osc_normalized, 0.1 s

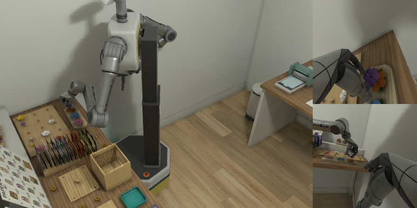R 162 -141 58, 32 54 -78, 87 16 47, 104, tips 9 -10 133, 25 112 135, 6 113 135, -11 113 131. L 454 104 48, 7 12 -99, -88 47 0, 13, tips 16 -30 122, 18 -71 124, 7 -47 74, -11 -45 66. Base. Camera -226 1709 1349, 3 -79 -62, -100 -4 0

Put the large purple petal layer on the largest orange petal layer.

[0.000, 0.000, 0.000, 0.000, 0.000, 0.000, -1.00, 0.000, 0.000, 0.000, 0.000, 0.000, 0.000, 0.000, 0.000, 0.000, 0.000, 0.000, 0.000, 0.005, 0.004, -0.010, -0.012, -0.027, 0.028, 1.00, 0.000, 0.000, 0.000, 0.000, 0.000, 0.000, 0.000, 0.000, 0.000, 0.000, 0.000, 0.000, 0.000, 0.000, 0.000]
